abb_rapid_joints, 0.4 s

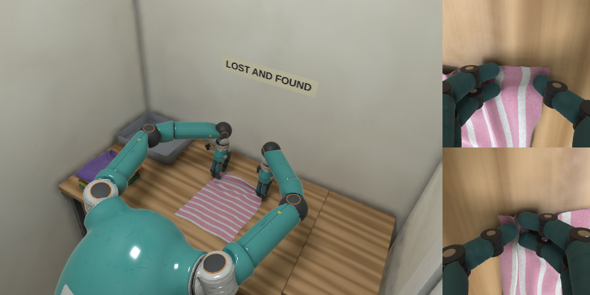R joints 121 44 -82 65 97 -88 -134, 636 -106 816, -1 0 -100, -100 -2 1, 0, tips 0 -8 141, 12 10 144, -12 8 144. L joints 122 47 -84 68 -81 87 48, 632 117 818, -1 1 -100, 100 1 -1, 34, tips 0 26 146, 12 -25 147, -12 -24 147. Torso joints 330. Base. Camera -332 -502 1885, 65 42 -63, 57 -82 4
T_ROB_R: MoveAbsJ [120.8,44.3,-81.5,65.0,97.3,-87.9,-134.1], vmax, fine, tool0;
T_ROB_R: g_MoveTo 0.2;
T_ROB_R: Set_thumb [0.0,-8.1,141.3];
T_ROB_R: Set_index [11.5,10.0,143.7];
T_ROB_R: Set_middle [-11.5,8.4,143.8];
T_ROB_L: MoveAbsJ [121.7,46.6,-83.8,67.6,-81.1,86.9,48.1], vmax, fine, tool0;
T_ROB_L: g_MoveTo 33.8;
T_ROB_L: Set_thumb [0.0,26.1,145.5];
T_ROB_L: Set_index [11.5,-25.2,146.6];
T_ROB_L: Set_middle [-11.5,-24.4,146.6];
Set_torso [329.6];
Set_base [0.0,0.0,0.0];

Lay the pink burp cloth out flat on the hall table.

T_ROB_R: MoveAbsJ [120.8,44.3,-81.5,64.9,97.4,-87.9,-134.1], vmax, fine, tool0;
T_ROB_R: g_MoveTo 9.6;
T_ROB_R: Set_thumb [0.0,-13.4,144.6];
T_ROB_R: Set_index [11.5,14.0,146.0];
T_ROB_R: Set_middle [-11.5,11.9,145.9];
T_ROB_L: MoveAbsJ [121.6,46.5,-83.8,67.4,-81.2,86.8,48.0], vmax, fine, tool0;
T_ROB_L: g_MoveTo 45.8;
T_ROB_L: Set_thumb [0.0,34.1,145.6];
T_ROB_L: Set_index [11.5,-31.1,147.0];
T_ROB_L: Set_middle [-11.5,-31.8,146.8];
